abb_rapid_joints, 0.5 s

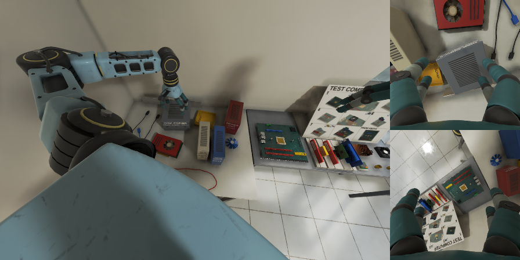R joints 94 27 -66 69 -96 115 131, 553 -173 426, 0 0 -100, 0 100 0, 112, tips 19 -66 131, 19 66 131, -19 66 131, -19 -66 131. L joints 41 89 -51 116 87 -83 -47, 372 398 212, -5 -1 -100, -28 96 0, 88, tips 19 53 132, 19 -51 133, -19 -51 133, -19 51 133. Torso joints 803. Base. Head 40 58. Camera 106 46 689, 40 34 -85, 64 -77 0
T_ROB_R: MoveAbsJ [94.2,26.7,-66.4,68.7,-96.1,115.1,131.4], vmax, fine, tool0;
T_ROB_R: g_MoveTo 111.7;
T_ROB_R: Set_thumb [18.6,-65.8,131.2];
T_ROB_R: Set_index [18.6,65.7,131.2];
T_ROB_R: Set_middle [-18.6,65.7,131.2];
T_ROB_R: Set_ring [-18.6,-65.7,131.2];
T_ROB_L: MoveAbsJ [40.8,89.1,-51.0,115.8,86.9,-83.4,-47.5], vmax, fine, tool0;
T_ROB_L: g_MoveTo 87.8;
T_ROB_L: Set_thumb [18.6,52.5,131.9];
T_ROB_L: Set_index [18.6,-51.4,132.7];
T_ROB_L: Set_middle [-18.6,-51.4,132.7];
T_ROB_L: Set_ring [-18.6,51.5,132.8];
Set_torso [803.2];
Set_base [0.0,0.0,0.0];
Set_head [40.0,58.0];

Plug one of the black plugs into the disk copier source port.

T_ROB_R: MoveAbsJ [94.2,26.6,-66.4,68.6,-96.1,115.1,131.4], vmax, fine, tool0;
T_ROB_L: MoveAbsJ [29.8,98.6,-63.4,101.2,92.2,-63.1,-81.8], vmax, fine, tool0;
T_ROB_L: g_MoveTo 46.7;
T_ROB_L: Set_thumb [18.6,30.8,115.1];
T_ROB_L: Set_index [18.6,-28.6,112.2];
T_ROB_L: Set_middle [-18.6,-28.6,112.2];
T_ROB_L: Set_ring [-18.6,28.9,112.5];
